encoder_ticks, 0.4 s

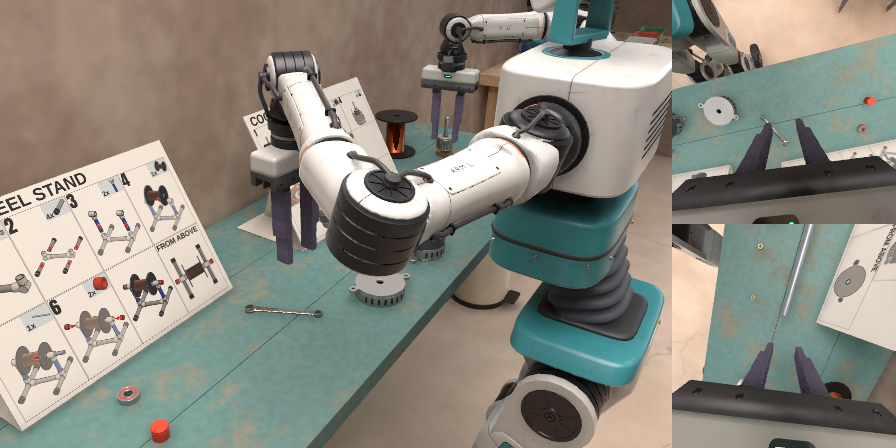R joints 114 65 -111 106 -80 88 -62, 432 -340 138, 0 1 -100, 98 18 0, 40. L joints 104 86 -87 124 101 -104 37, 328 381 177, 0 0 -100, 4 100 0, 44. Torso joints 374. Base. Camera -172 991 618, 51 -73 -45, -82 -58 0
3343,2793,789,3257,1139,3051,1348,40,3232,3024,1063,3453,3195,866,2466,44,374,0,0,2048

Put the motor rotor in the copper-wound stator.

3322,2813,805,3051,1120,3085,1123,40,3232,3023,1063,3453,3195,865,2466,44,374,0,0,2048
